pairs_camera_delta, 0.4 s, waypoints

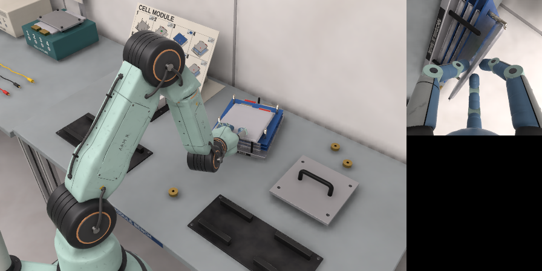R 102 -10 1351, 40 -28 87, 12 -93 -35, 19, tips 0 -17 147, 15 9 147, -15 9 146. Base. Camera 991, -2 -75 -66

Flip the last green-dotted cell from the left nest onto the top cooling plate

position x=+6 y=-4 z=+15 rotation rx=+0.0 ry=+0.0 rz=+0.0 grip=-3 thumb thumb_x=+0 thumb_y=+4 thumb_z=-2 index index_x=+1 index_y=+0 index_z=+0 middle middle_x=+0 middle_y=+0 middle_z=+0 | base forward=+0 left=+0 turn_left=+0.0
